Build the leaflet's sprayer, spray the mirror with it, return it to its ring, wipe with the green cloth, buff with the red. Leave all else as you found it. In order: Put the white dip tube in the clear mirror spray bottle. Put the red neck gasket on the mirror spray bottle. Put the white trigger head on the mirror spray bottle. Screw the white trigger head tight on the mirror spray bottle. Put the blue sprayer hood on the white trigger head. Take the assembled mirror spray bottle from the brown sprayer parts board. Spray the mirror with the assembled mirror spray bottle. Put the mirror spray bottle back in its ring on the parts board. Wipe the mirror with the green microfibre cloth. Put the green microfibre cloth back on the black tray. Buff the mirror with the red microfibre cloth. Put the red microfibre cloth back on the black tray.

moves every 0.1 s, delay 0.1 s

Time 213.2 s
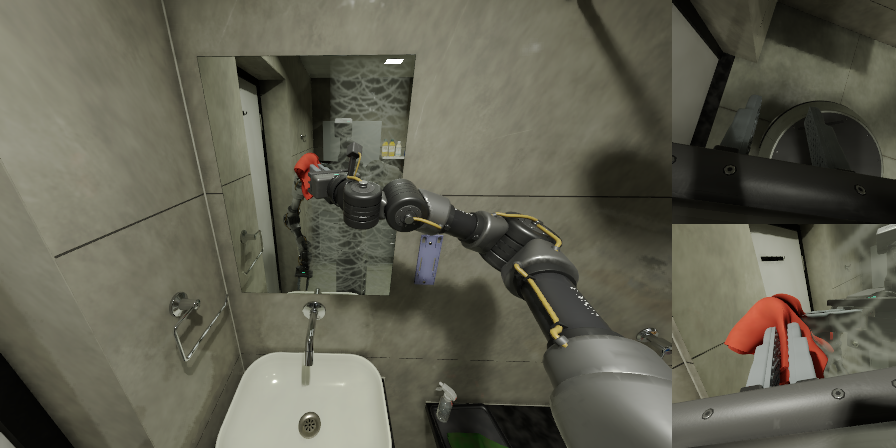C522 R486526400453483586588500548010e588552348 L435740255496585553600500507044e404645178 E476522

R502565509491501496500
R502565509491501496500
R502565509492502495500
R503565509492502495500e502518499
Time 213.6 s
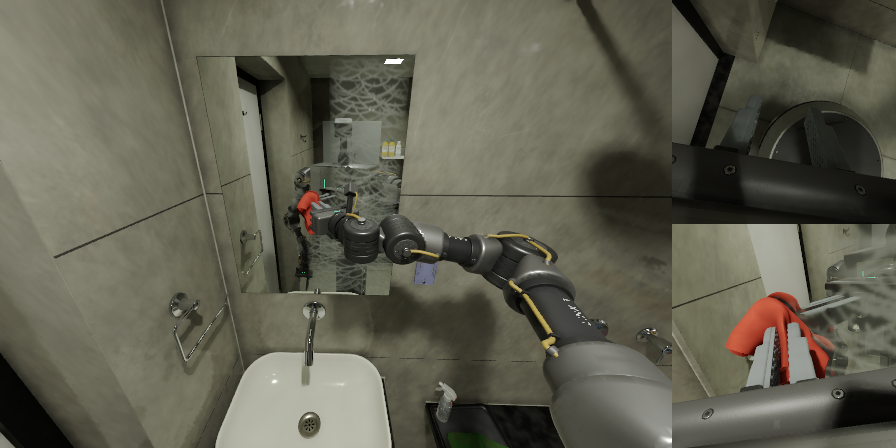C522 R486552401452496587588500548010e590563348 L435740255496585553600500507044e404645178 E476522

R503565508492502496500
R503564508492501496500
R502565508492501495500
R503564507493502496500
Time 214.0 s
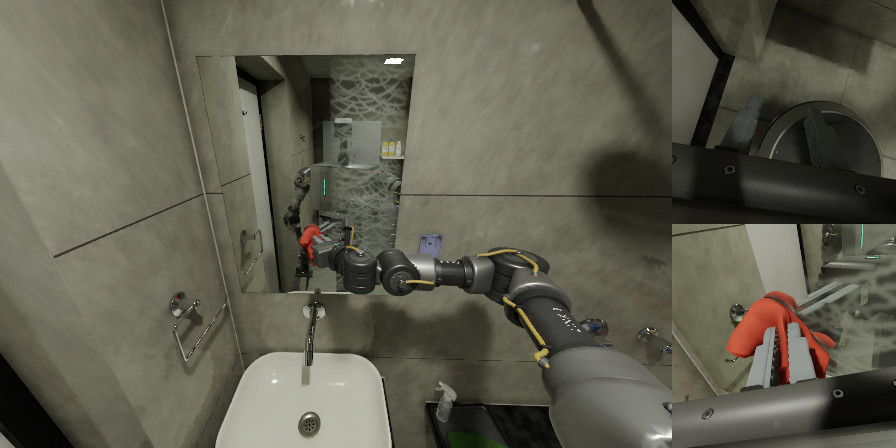C522 R486577401452509587587500549010e590571348 L435740255496585553600500507044e404645177 E476522

R503564507493502496500
R503562507492502496500e494519499
R503562506492501495500e492517500
R503562506493501495500
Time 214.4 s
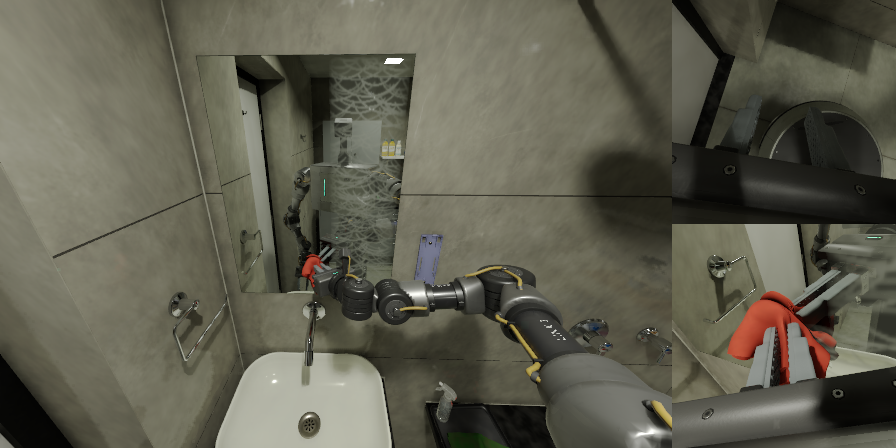C522 R486602401453521586588500548010e588579347 L434740255496585553600500507044e404645177 E476522

R503558505493501496500
R503538505495502497500
R503515505
hold
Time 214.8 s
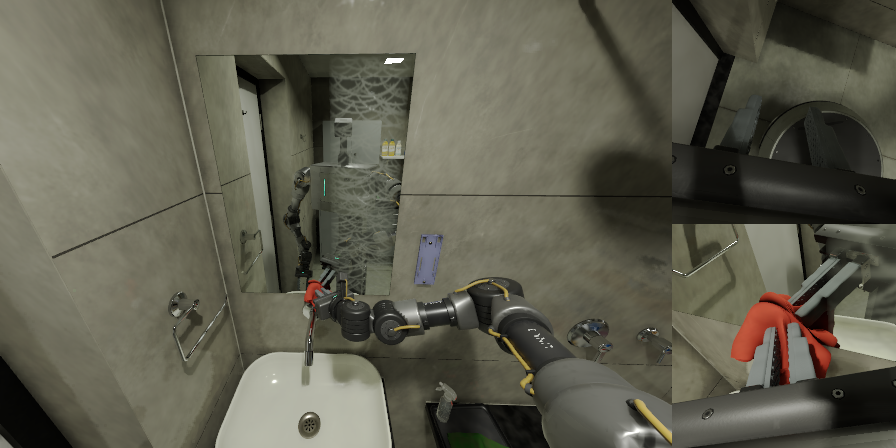C522 R486620400454530584588500548010e586585346 L434740255496585553600500507044e404645177 E476522

R503502505500501500500
hold
hold
R522503505
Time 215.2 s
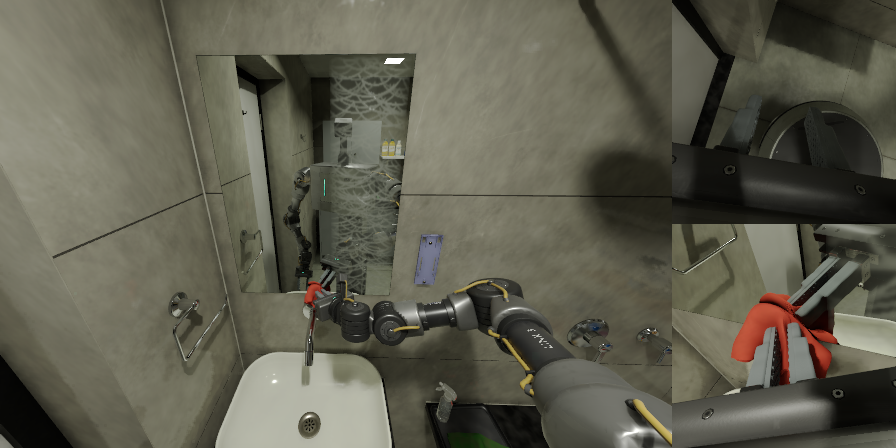C522 R486621400454530584588500548010e586585346 L435740255496585553600500507044e404645177 E476522

R542503505500502500500
R553501504500503500500
R551495504501503500500
R533476505503502502500e528484489
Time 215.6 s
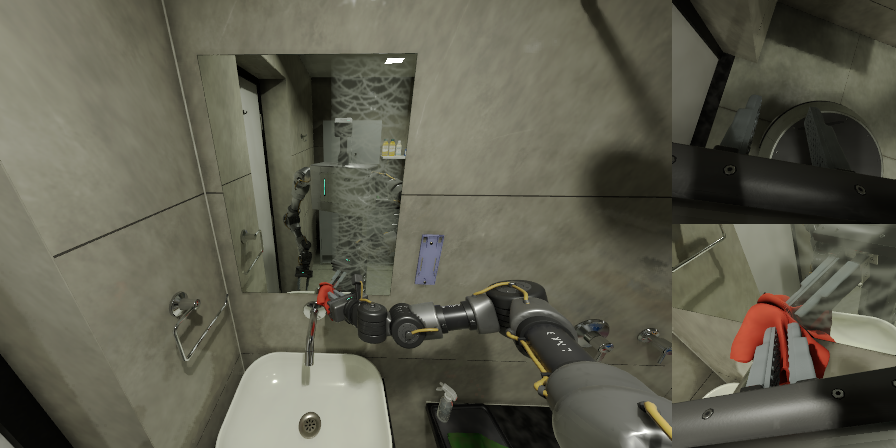C522 R502621400455530584588500547010e601582340 L435740255496585553600500507044e404645177 E476522

R513455506506502503500e515480496
R502443506508502504500
R500440507508501504500
R502439507508501504500
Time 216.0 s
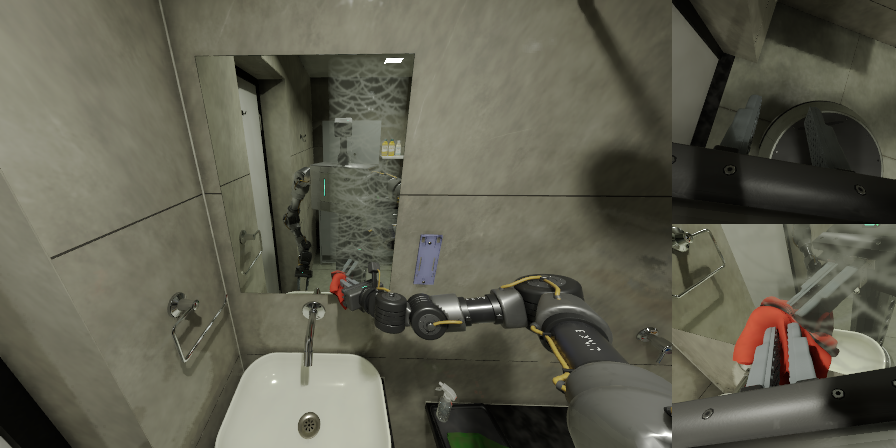C522 R507603400454521586588500547010e607575338 L435740255496585553600500507044e404645177 E476522

R504439507508502505500
R504440507508502505500e503477501
R502439508508501504500
R501438508508501504500
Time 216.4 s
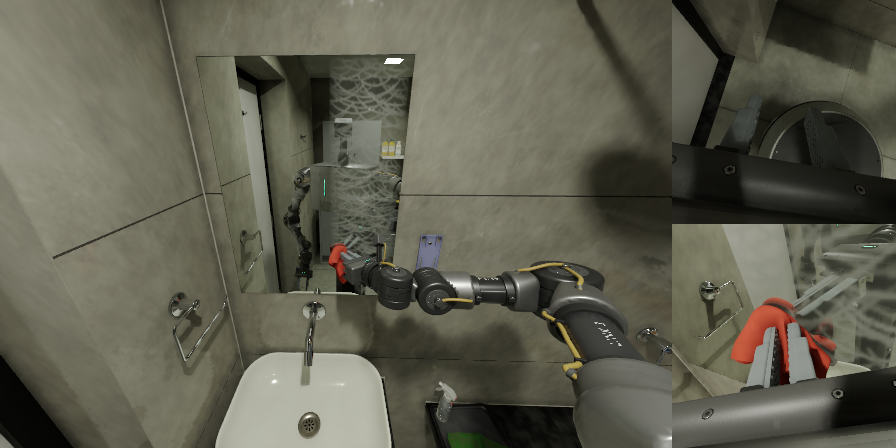C522 R506577400453509588588500547010e608565338 L434740255496585553600500507044e403645177 E476522

R501439508508502504500
R503439508508502504500
R503439508508502504500
R503439508508502505500e495476502
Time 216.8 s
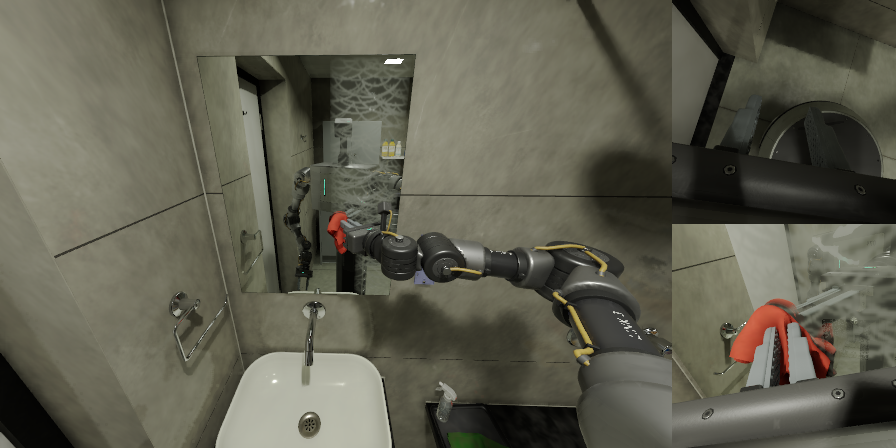C522 R507552400453497588588499547010e609556339 L435740255496585553600500507044e404645177 E476522

R503439508508502505500e494475502
R503440508507502504500e494475500
R503441508507502504500
R503441508508502504500
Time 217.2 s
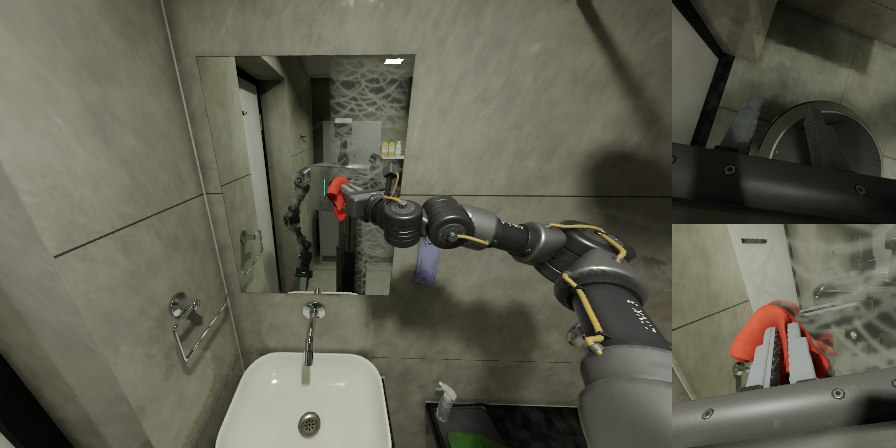C522 R507526400454485587588499547010e606546339 L435740256496585553600500507044e404645177 E476522

R503441507508501504500
R504442508507501505500
R503442508507502505500e489479501
R503443507508502504500
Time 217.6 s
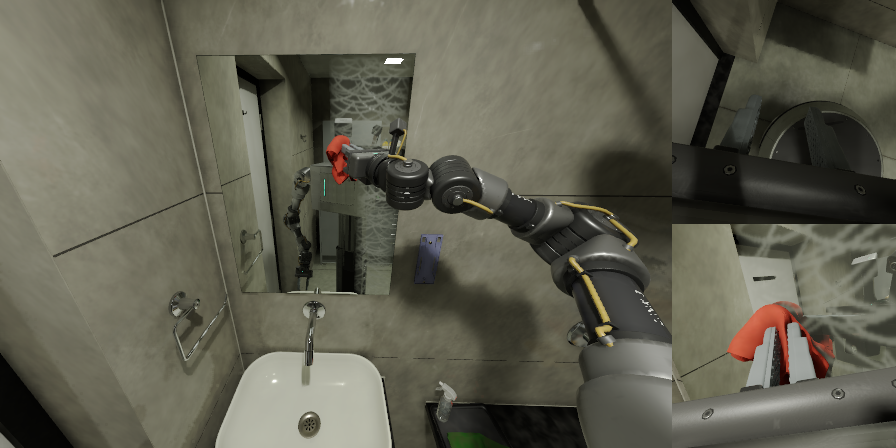C522 R507501400455473585588500547010e602538339 L434740255496585553600500507044e404645177 E476522

R503443507508502504500
R503443508507501505500
R503444508507501504500
R503444507508502504500e485479499
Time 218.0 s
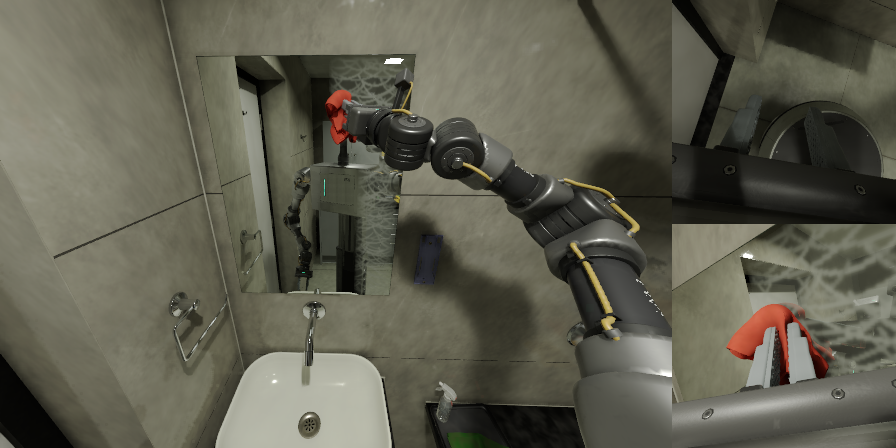C522 R507477399457461581588500547010e597531339 L435740255496585553600500507044e404645177 E476522

R506447507507502504500
R523467507504502503500
R542488507
R556499507
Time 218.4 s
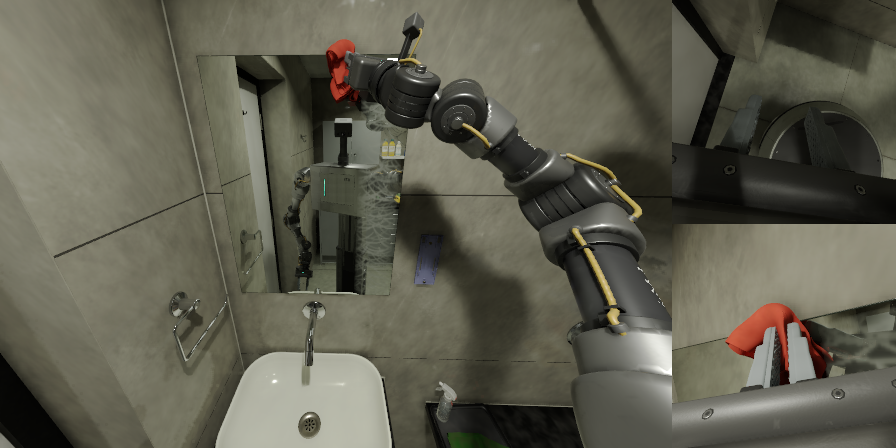C522 R512459399459453578589499546010e600527337 L435740255496585553600500507044e405645177 E476522

R556507507499502500500
R537528508496502498500
R514549509493502497500
R500560510492501496500e519518493
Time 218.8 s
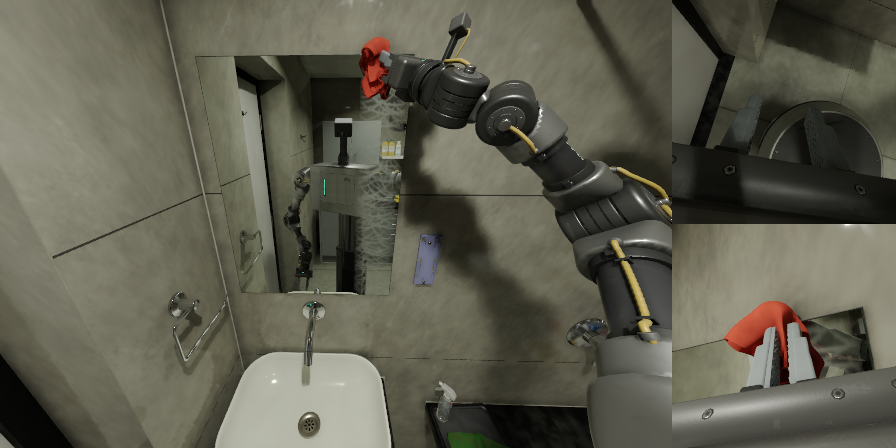C522 R528465399460455580589500545010e610534333 L434740255496585553600500507044e403645178 E476522

R497562510492501496500
R500563509491501496500
R503564509491501496500
R504564510491501496500
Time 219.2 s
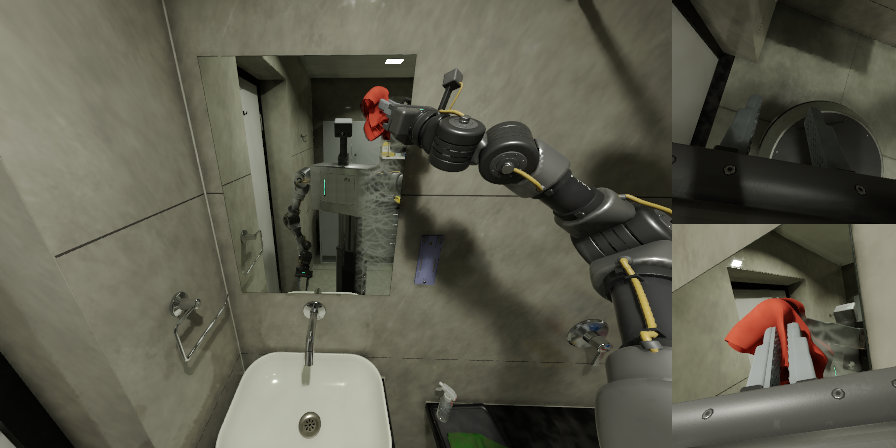C522 R528489399458465584589500545010e618542330 L435740255496585553600500507044e404645178 E476522

R503564510491501495500
R501563509491501495500
R500565509491502495500e510514493
R500565510491502496500
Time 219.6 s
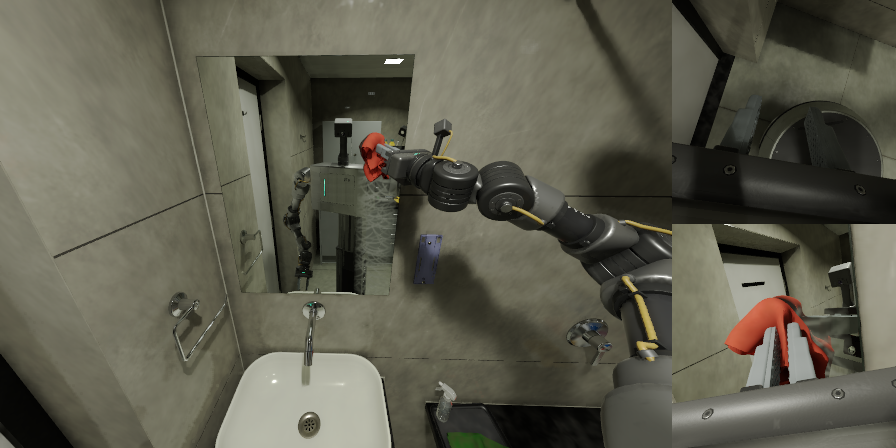C522 R528513399456477587589500545010e622549327 L435740256496585553600500507044e404645178 E476522

R502565509491501496500
R502565509492501496500
R502566509492501496500
R502565509491501496500
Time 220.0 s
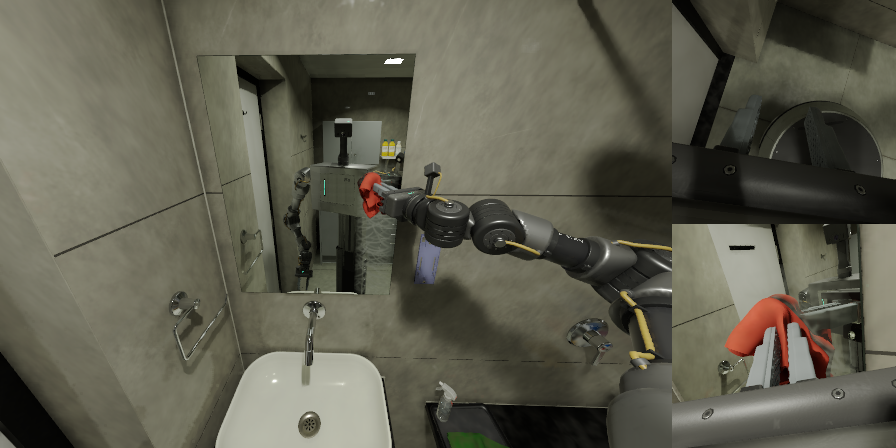C522 R528538399455489589589500546010e625556325 L434740256496585553600500507044e403645177 E476522

R502565509491502496500
R502566509492502495500e501512500
R503566508492502495500e498513501
R503564508492501496500
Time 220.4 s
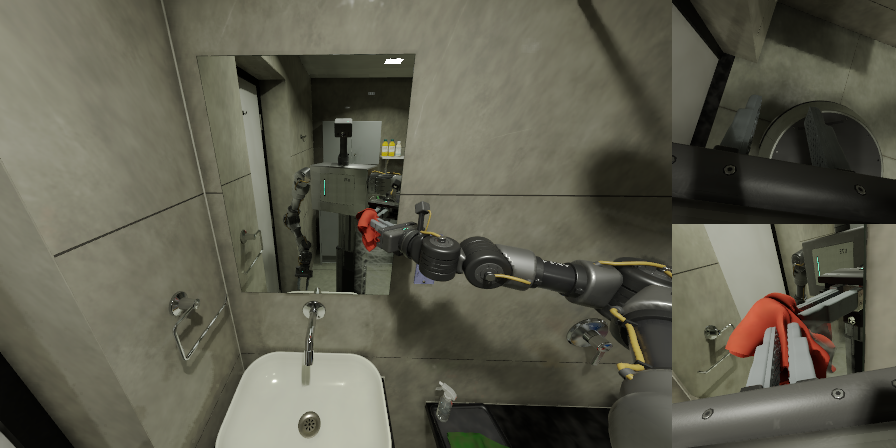C522 R528564400454502589589500546010e626562325 L435740255496585553600500507044e404645177 E476522

R503566507492501496500
R503565507492502496500
R503565507492502496500
R502562506492501496500
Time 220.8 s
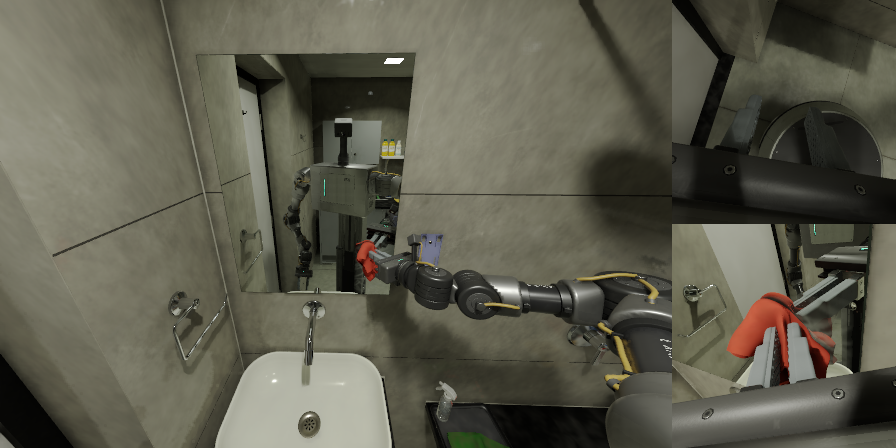C522 R528589400455514588589500545010e624569326 L434739255496585553600500507044e403645177 E476522

R503563506492501496500e490516507
R503561506492502496500e488515508
R499558505493502496500e486514510
R482538505495501497500e478515516
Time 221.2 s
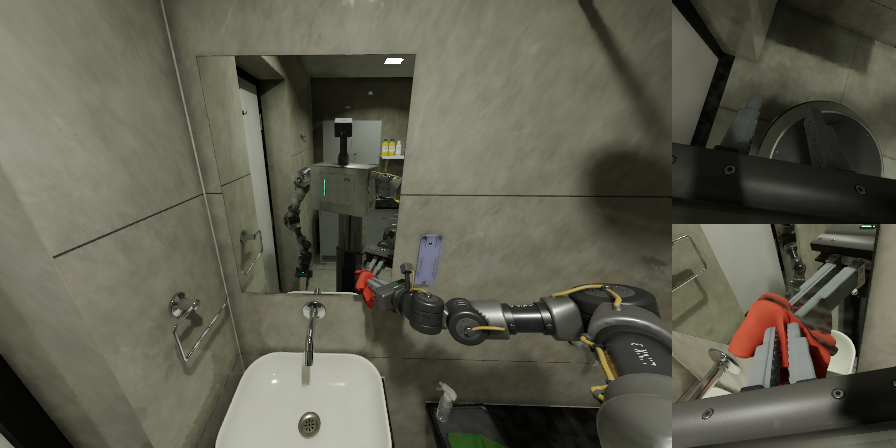C522 R528615400456527586589500545010e620577329 L434740255496585553600500507044e404645177 E476522

R467516506e472513520
R472504506
R488501505
hold
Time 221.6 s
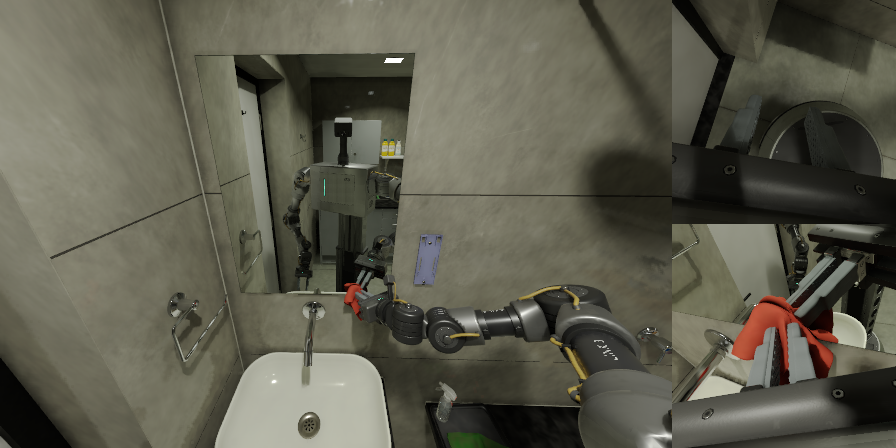C522 R518621399457530585589500545010e612580334 L435740255496585553600500507044e404645177 E476522

hold
hold
hold
hold
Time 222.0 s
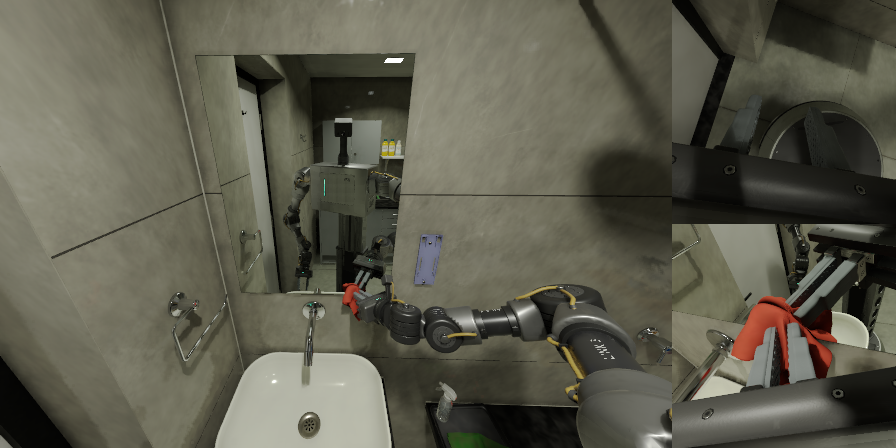C522 R517621399456530585589500546010e612580334 L434740255496585553600500507044e403645177 E476522

R506500490
R513502477
R526511473498500500500
R538520475495501501500
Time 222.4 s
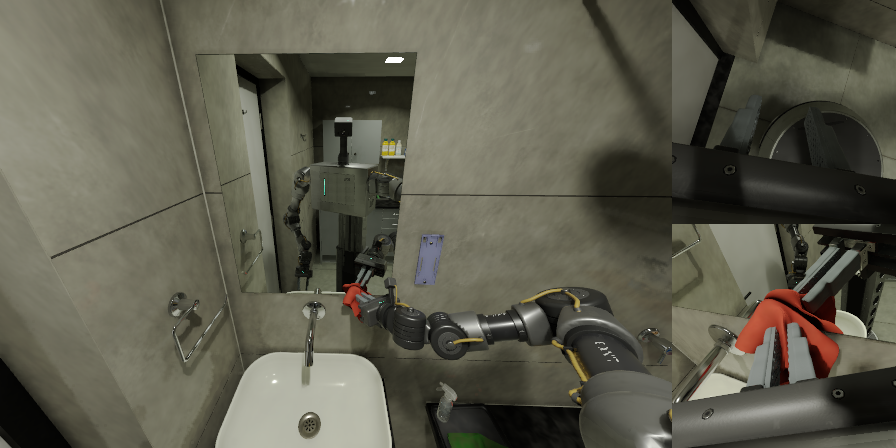C522 R521622393457531585589500545009e617581329 L435740255496585553600500507044e404645176 E476522

R543525478494501501500
R544526480494501500500
R543526483494502499500
R544527484493503500500
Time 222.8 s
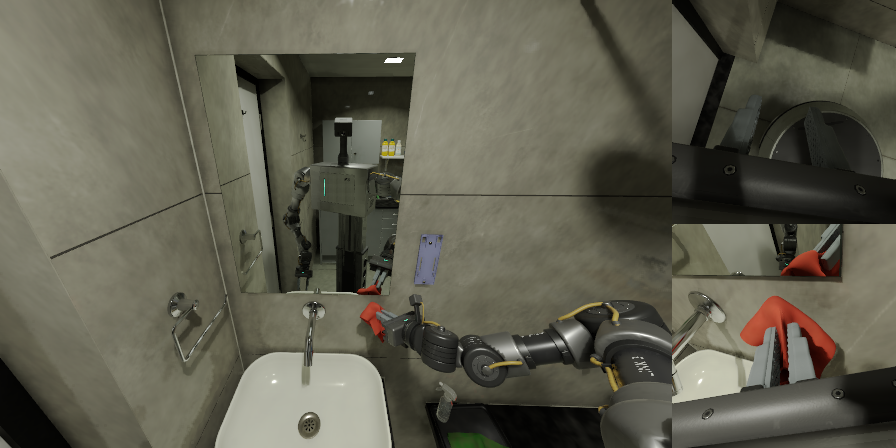C522 R539632384458537583590504543009e628579318 L434740255496585553600500507044e403645177 E476522

R545526485493503500500
R546525485494503499500
R547525487494504499500
R547525489494505499500
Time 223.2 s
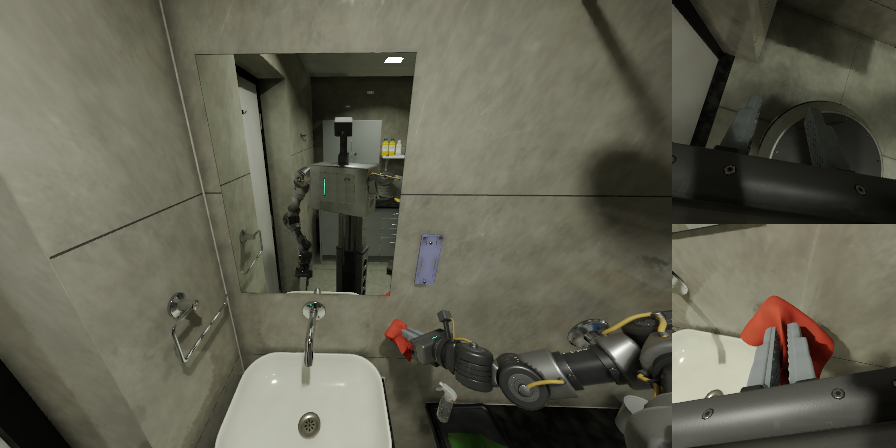C522 R558643377462546581592507539009e637574308 L434740255496585553600500507044e404645176 E476522

R546525492495506499500
R548524494495507499500
R549523497495507498500
R550522499495507498500
